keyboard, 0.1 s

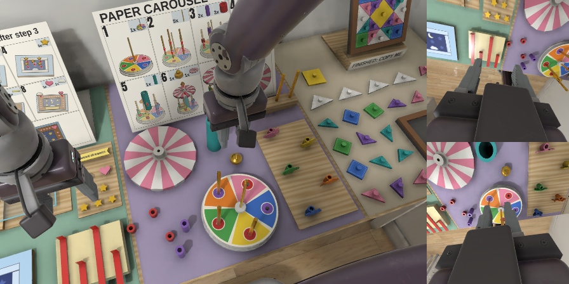R 33 485 304, 0 100 -1, 95 0 31, 26. L -229 446 168, 1 100 0, 95 -1 31, 60. Base. Camera 1469, 0 86 52, 100 0 0

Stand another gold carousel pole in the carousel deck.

R> d10 f1 w17
